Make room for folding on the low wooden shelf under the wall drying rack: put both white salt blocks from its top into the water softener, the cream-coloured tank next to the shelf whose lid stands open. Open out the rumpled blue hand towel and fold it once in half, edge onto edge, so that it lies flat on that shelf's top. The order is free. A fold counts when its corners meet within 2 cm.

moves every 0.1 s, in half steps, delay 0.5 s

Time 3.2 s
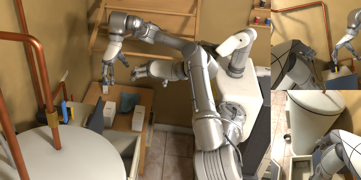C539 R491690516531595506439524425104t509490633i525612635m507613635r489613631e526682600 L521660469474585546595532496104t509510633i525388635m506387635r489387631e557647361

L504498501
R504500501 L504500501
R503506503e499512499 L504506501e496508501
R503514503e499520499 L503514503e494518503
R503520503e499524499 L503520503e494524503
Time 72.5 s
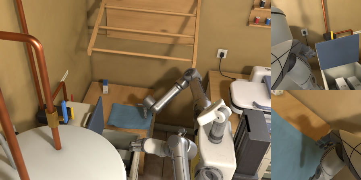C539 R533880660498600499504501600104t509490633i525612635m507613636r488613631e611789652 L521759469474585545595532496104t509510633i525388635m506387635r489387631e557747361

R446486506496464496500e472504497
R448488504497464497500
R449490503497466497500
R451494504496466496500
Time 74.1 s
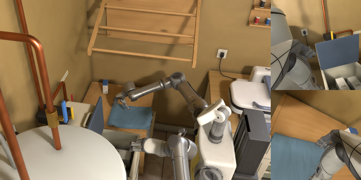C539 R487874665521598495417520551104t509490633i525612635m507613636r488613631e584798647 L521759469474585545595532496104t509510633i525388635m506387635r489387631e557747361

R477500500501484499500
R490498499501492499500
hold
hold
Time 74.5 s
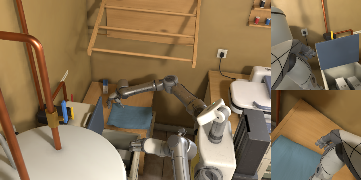C539 R477876665527596499408526528104t509490633i525612635m507613636r488613631e571802642 L521759469474585545595532496104t509510633i525388635m506387635r489387631e557747361

hold
R499504501500500503500t500503501i499496501m500496500r500496500
R496510501500500506500t501507501i499492501m500493500r500492500
R496514501501500507500t501509501i500490500m500490500r500490500
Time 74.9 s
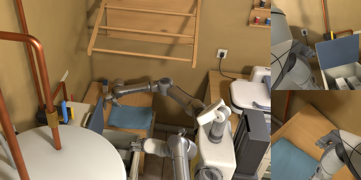C539 R473877666529596502406528518104t509490633i525612635m507613636r488613631e566802640 L521759469474585545595532496104t509510633i525388635m506387635r489387631e557747361

R496514501503498506500t502510500i500490500m500490500r500489500
R496512501503498506500t502509500i500491500m500489500r500489500
R496512501500500506500t501509500i500491500m500489500r500489500
R497512500500500506500t502509500i500490500m500489500r500489500
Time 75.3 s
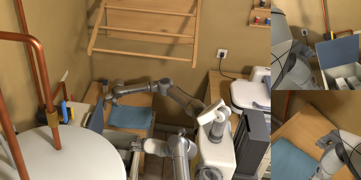C539 R473878666527596502405526518099t509493634i525608636m507609635r488609631e567803640 L521759469474585545595532496104t509510633i525388635m506387635r489387631e557747361

R497514500501500504500t502509500i500491500m500489500r500495500
R497512500501500504500t501509500i500497500m500495500r500495500
R500512500501500504500t500503500i500496500m500496500r500496500
R501510501t500503500
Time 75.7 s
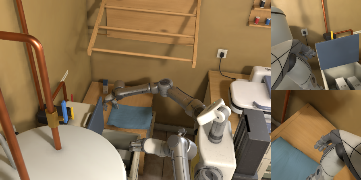C539 R471881667523597503404522518074t511505634i525595636m507596636r489595631e567806639 L521759469474585545595532496104t509510633i525388635m506387635r489387631e557747361

R503512500500500503500i500497499
R503512500t501511499i500494499m500496499
R503510500t500501500i500500499m500500499
R503510497i500501500m500501500
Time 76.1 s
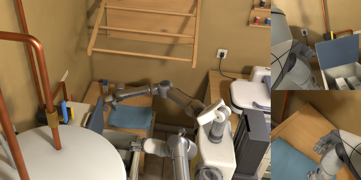C539 R470885667520598504403519518056t513515634i525587636m507586636r489587631e567808639 L521759469474585545595532496104t509510633i525388635m506387635r489387631e557747361

R504510496
R504510499
R504508499
R503504497
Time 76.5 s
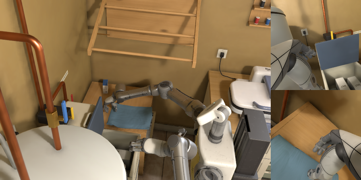C539 R471888667519598504403518518045t514521634i525582635m506583635r489585631e568810639 L521759469474585545595532496104t509510633i525388635m506387635r489387631e557747361

hold
R501498499
hold
hold
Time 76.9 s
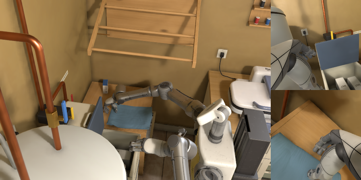C539 R471891667519598504403518518052t513517634i525584635m507585635r489585631e568811639 L521759469474585545595532496104t509510633i525388635m506387635r489387631e557747361

R503498500497500500500
R503500500494500500500
R504502499494500500500
R504502499494500500500
R504500501494500500500
R503500500494500500500
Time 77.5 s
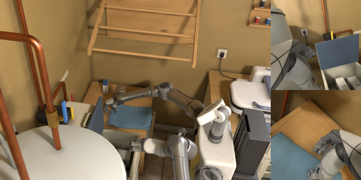C539 R471891667519598503403518518052t513517634i525584635m507585635r489585631e568811639 L521759469474585545595532496104t509510633i525388635m506387635r489387631e557747361

R504500499494500500500
R504502499496500499500
R503500500497500500500
hold
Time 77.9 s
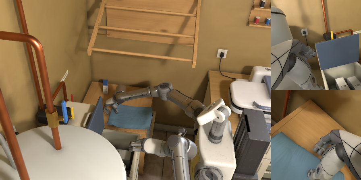C539 R472892667519598499403519517052t513517634i525584635m507585635r489585631e567812638 L521759469474585545595532496104t509510633i525388635m506387635r489387631e557747361

hold
hold
Rt501504500i500497500m500496500r500497500
Rt501505500i500495500m500495500r500495500
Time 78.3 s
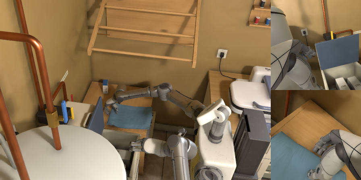C539 R472893667519598495403520516052t513517634i525584635m507585635r489585631e566813638 L521759469474585545595532496104t509510633i525388635m506387635r489387631e557747361

Rt501505500m500495500
Rt501505500i500496500m500495500r500495500
Rt501504500i500496500m500495500r500495500
Rt501504500i500496500m500495500
Rt501504500i500496500m500495500r500496500
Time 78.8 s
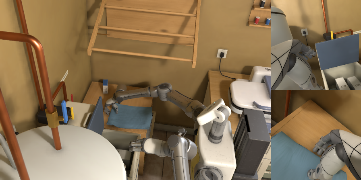C539 R472893667519598495403520516046t513520634i525582635m506582635r489583631e566813638 L521759469474585545595532496104t509510633i525388635m506387635r489387631e557747361

Rt501504500i500496500m500495500r500496500
Rt501505500i500496500m500495500r500496500
Rt501505500i500496500m500495500r500496500
Rt501505500i500496500m500494500r500496500
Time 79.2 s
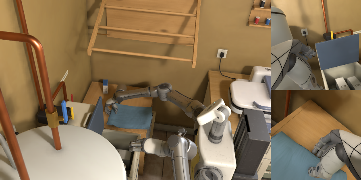C539 R472893667519598495403520516035t514525634i525577635m506576635r489577631e566813638 L521759469474585545595532496104t509510633i525388635m506387635r489387631e557747361

Rt501505500i500496500m500494500r500496500
Rt501506499i500496500m500494499r500496500
Rt501506499i500495500m500493499r500496500
Rt501507500i500495500m500493499r500496500
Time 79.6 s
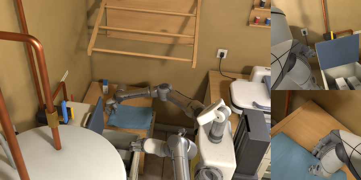C539 R472893667519598495403520516026t515529635i525572635m506571636r489572631e566813638 L521759469474585545595532496104t509510633i525388635m506387635r489387631e557747361

Rt501506500i500495500m500493499r500496500
Rt500501500i500494500m500493499r500496500
Rt500501499i500493500m500498499r500496500
Ri500492499r500495500
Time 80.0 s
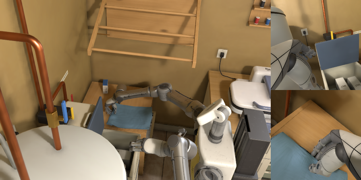C539 R472892667519598495403519516019t515532635i525568636m507566636r489567631e566813638 L521759469474585545595532496104t509510633i525388635m506387635r489387631e557747361

Ri500492499r500495500
Ri500492499r500495500
Ri499492499r500495500
Rt501506499i499495499m500498500r500495500
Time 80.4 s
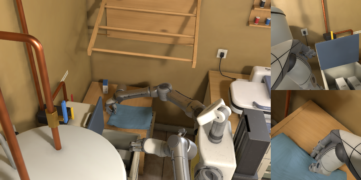C539 R472892667519598495403520516017t515530636i525563636m507563637r489562631e566813638 L521759469474585545595532496104t509510633i525388635m506387635r489387631e557747361

Rt502520495i497490496m499494498
Rt504534488i496484492m499490496
Rt505540482i495479489m499489494r500498500
Rt504531484i495483491m500491495r500498500
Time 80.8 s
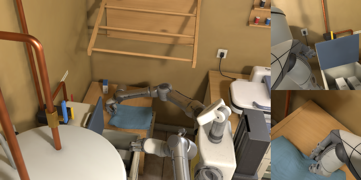C539 R472892667519598495403520516014t515530635i526557637m507563636r489556631e566813638 L521759469474585545595532496104t509510633i525388635m506387635r489387631e557747361

R501496499t503527485
Rt503526486i494479490m500496499
Rt503526486i494478489
R501494499t503526486m499496499
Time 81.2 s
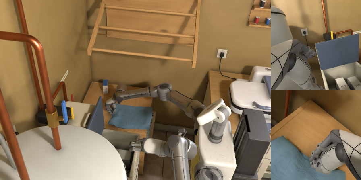C539 R472893667519598495403520516000t518546632i527552634m506554633r489553631e566813638 L521759469474585545595532496104t509510633i525388635m506387635r489387631e557747361

Rt503527486i493477489m500495499
Rt503527486m500496498
R501496499t503527486m500496498
Rt503529485m499495498
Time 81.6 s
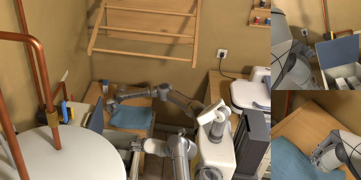C539 R472892667519598495403520516000t518548631i525554636m506551632r489551631e566813638 L521759469474585545595532496104t509510633i525388635m506387635r489387631e557747361

R501496499t503529485
R501496499t503529485
Rt503529484
Rt503530484
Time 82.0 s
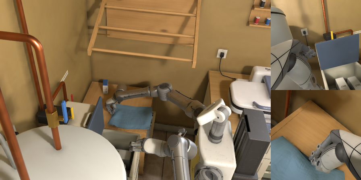C539 R472892667519598495403520516000t518547632i526552635m506550632r489551631e567812638 L521759469474585545595532496104t509510633i525388635m506387635r489387631e557747361

R501500499497500500500t503530484
R503504497493500499500t503529484
R506504494492500500500t503529484m500496498
R508500494492500500500t503529484
R513500496493500501500t503529484
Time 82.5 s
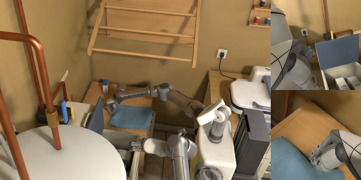C539 R472892667519598495403520516000t518548632i526553635m505549632r489551631e567812638 L521759469474585545595532496104t509510633i525388635m506387635r489387631e557747361

R510500496493500501500t503529484
R507502496t503529484m501497498
R503506497t503529484
Rt503529484
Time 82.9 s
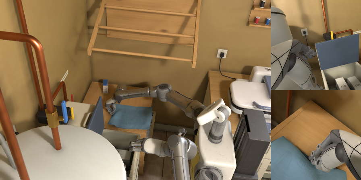C539 R473893666519598490403521515000t518548632i526553635m505548632r489551631e566813637 L521759469474585545595532496104t509510633i525388635m506387635r489387631e557747361

Rt503530484
Rt503530484
Rt503530484
Rt503530484
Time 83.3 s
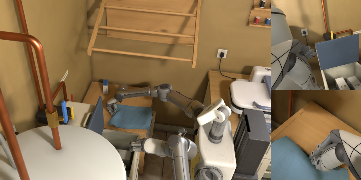C539 R474894666519597486403521514000t518548632i526553635m506547632r489551631e567814637 L521759469474585545595532496104t509510633i525388635m506387635r489387631e557747361

R494502500501502504500t503530484m499497498
R484502501501502507500t503530484
R479502501501500510500t503530483
R477502503503500511500t503529484
R477502503503502511500t503529484
R479502501503502511500t503529484
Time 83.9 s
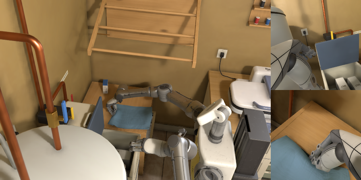C539 R474894666518597486403520514000t518549632i527553635m506547632r489551631e567814637 L521759469474585546595532496104t509510633i525388635m506387635r489387631e557747361

R479500501503502511500t503529484
R480500503503502511500t503529484
R482502501504502513500t503529484
R482500501503500514500t503529484
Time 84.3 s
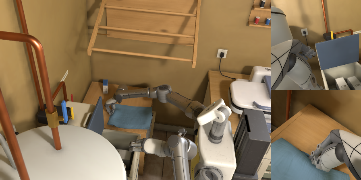C539 R469894666511599488402513515000t518549632i527553635m505547631r489550631e565816636 L521759469474585546595532496104t509510633i525388635m506387635r489387631e557747361

R482500501503500514500t503529484
R482502501503502514500t503529484
R483500500503502514500t503529484
R484500501503502514500t503529484
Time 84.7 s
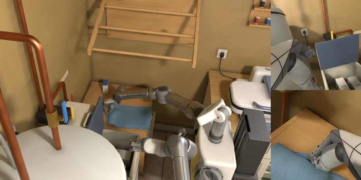C539 R464894667503599489401505516000t518549632i527553635m505547631r489550631e564818635 L521759469474585545595532496104t509510633i525388635m506387635r489387631e557747361

R483502503504502513500t503529484
R482502501504502513500t503529484
R482500499503500514500t503529484
R483502500503500514500t503529484
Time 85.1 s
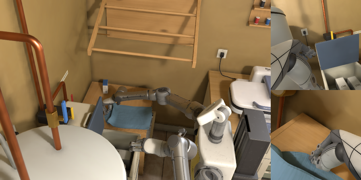C539 R459894668493599491402495517000t518549632i527553636m505547631r489550631e564820634 L521759469474585546595532496104t509510633i525388635m506387635r489387631e557747361

R482502501503502514500t503529484
R482500501503502514500t503529484
R483502500503500511500t503529484
R486502500503502511500t503529484
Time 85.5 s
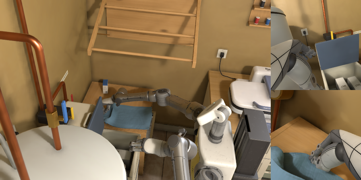C539 R455894668484598494403485518000t519549632i527554636m505547631r489550631e564822633 L521759469474585546595532496104t509510633i525388635m506387635r489387631e557747361

R490502499t503528484
Rt503528484
Rt503528484
R501500499t503528484
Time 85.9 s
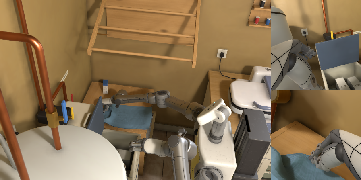C539 R450894669474596496405475518000t519550632i527554636m505547631r489550631e562825631 L521759469474585546595532496104t509510633i525388635m506387635r489387631e557747361

Rt503528484
Rt503528484
R496500499501500504500t503528484
R487500499500500508500t503528484
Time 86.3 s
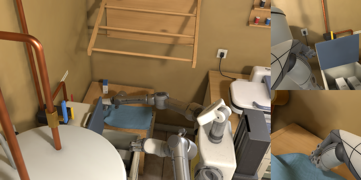C539 R448894670470595497406471519000t519550632i527554636m505546631r489550631e561826630 L521759469474585546595532496104t509510633i525388635m506387635r489387631e557747361

R483500500501500510500t503528484
R482502499501500510500t503528484
R483500500503502508500t503528484
R486500497503502508500t503528484
R493488496501498504500t503528484
R500470494500492500500t503528484
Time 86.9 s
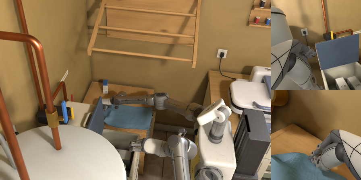C539 R446894670466594497407467519000t519550632i527554636m505546630r489550631e559827627 L521759469474585545595532496104t509510633i525388635m506387635r489387631e557747361

R507462490500488497500t503528484
R510464482500484494500t503528484
R511474475501482493500t503528484
R510482470501480493500t502521489i494484492m501502501r500504500
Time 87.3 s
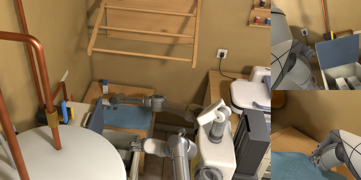C539 R442894670461592499410462519000t519550632i527554636m505545630r489550631e555828624 L521759469474585545595532496104t509510633i525388635m506387635r489387631e557747361

R513490470500480492500t502521489i494485492e496484504
R511490469500480492500t502523488i494482491m500501501
R511488469501480490500t505525485i495479489m500498499
R511488469501480490500t504517491i496484493m500500501
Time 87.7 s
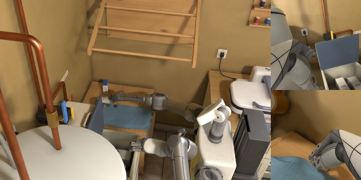C539 R443887667464593495407464509000t519550632i527554636m505545630r489551631e558825628 L521759469474585545595532496104t509510633i525388635m506387635r489387631e557747361

R511488469500480492500t502508495i497489496m500503502
R511490469501480493500t500499499i498494498m500505503
R511492472501484493500t499492501i498498500m500507504
R510492476501486493500
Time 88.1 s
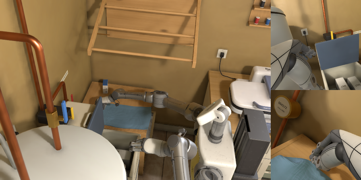C539 R446886661471595491405470495000t519551631i526557636m506547631r489555631e558822630 L521759469474585545595532496104t509510633i525388635m506387635r489387631e557747361

R507494484500490494500
hold
Rm500503501
hold
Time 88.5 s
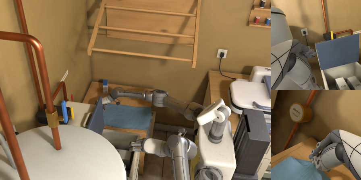C539 R448884655478597489405476481000t519549631i527556636m506547632r489555631e558820630 L521759469474585545595532496104t509510633i525388635m506387635r489387631e557747361

Rt502510496i499494497m500497498
R500498497504502499500t505523490i497486493m500493496
R497502494507504496500t506529485i496483491m500491495
R496506496508504494500t504519491i496488495m500495497
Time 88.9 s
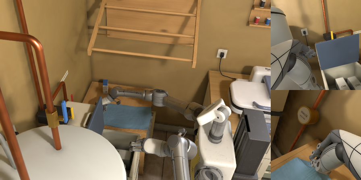C539 R449884652482598488405480475000t518544632i526555636m506553635r489555631e557820629 L521759469474585545595532496104t509510633i525388635m506387635r489387631e557747361

R494506494510504493500t502508496i497492497m500499499
R494508494511504492500t500499500i502494499m499502501
R496508496511504492500t499492502i499500501m500503502
R496508496510504493500
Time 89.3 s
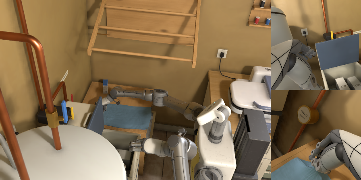C539 R449884652483598491405482476000t519550630i527555635m506551633r489555631e557819630 L521759469474585545595532496104t509510633i525388635m506387635r489387631e557747361

R496506496510504493500
R494506494510504493500
R494506494510504493500t502508496i499495498m500497498
R497510494510504493500t505522490i497488494m499493496
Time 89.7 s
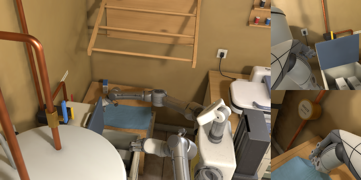C539 R447887652489599498403489478000t518548630i527556636m506552634r489555631e555819628 L521759469474585545595532496104t509510633i525388635m506387635r489387631e557747361

R500514494510504493500t506529485i496484491m499491495
R506516494t504520491i497491495m500495497
R508516497503502497500t503515494i497487495m500498499r500496500
R507510499t505526487i498476489m500495498
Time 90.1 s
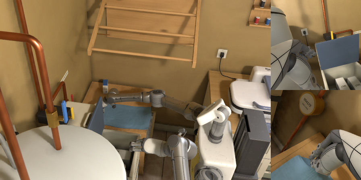C539 R446889651495600506402496480000t518544631i526554636m506553635r489555631e553818626 L521759469474585545595532496104t509510633i525388635m506387635r489387631e557747361

Rm500494497r500497500
R500498497500502500500t505526487
R497498497500504503500
R494498494500506506500i492477488m499496497
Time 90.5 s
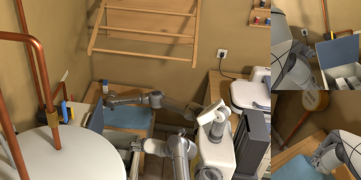C539 R447893651499599510402501482000t519549629i526555636m506549633r489554631e552820625 L521759469474585546595532496104t509510633i525388635m506387635r489387631e557747361

R494500497499508507500t505526486
R494500497497508506500i492476488
R494498497499508504500t503526486
R494498497500508506500t503526486
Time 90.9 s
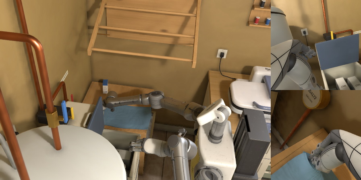C539 R446893650499599510401501484000t519551630i526555636m507548632r489551631e552820625 L521759469474585546595532496104t509510633i525388635m506387635r489387631e557747361

R494500497500506506500t503526486e500500497
R494500497500506506500t503526486
R494498497500508506500t503526486
R496500496497508506500t503526485
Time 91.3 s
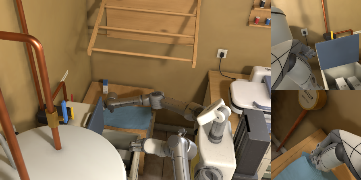C539 R444893650496599509401497490000t519552630i527556636m507548632r489551631e553821625 L521759469474585546595532496104t509510633i525388635m506387635r489387631e557747361

R494498497499508507500t503526485
R493498496500508506500t503526485
R493498496500508506500t503526485
R494500497500506506500t503526485
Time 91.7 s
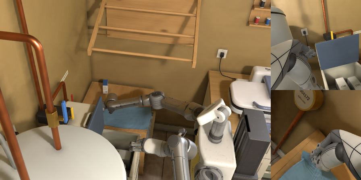C539 R443893649492599509400493495000t519552631i527556636m507549632r489551631e553822626 L521759469474585546595532496104t509510633i525388635m506387635r489387631e557747361

R494500497499506504500t503526485
R494498497499508504500t503526485
R496498496500508506500t503526485
R496500496500506506500t503526485
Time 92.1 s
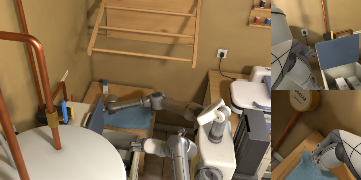C539 R441893649489599509401488502000t519552631i527556636m507549632r489551631e554823626 L521759469474585546595532496104t509510633i525388635m506387635r489387631e557747361

R494498497499506507500t503526485
R496498499t503526485
Rt503526485
R501498499500502500500t503526485
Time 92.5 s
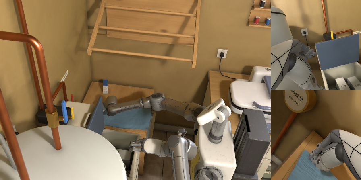C539 R439893648486599509401485507000t519552631i527556636m507549632r489551631e555825625 L521759469474585546595532496104t509510633i525388635m506387635r489387631e557747361

Rt503526485
Rt503526485
Rt503526485
Rt503526485
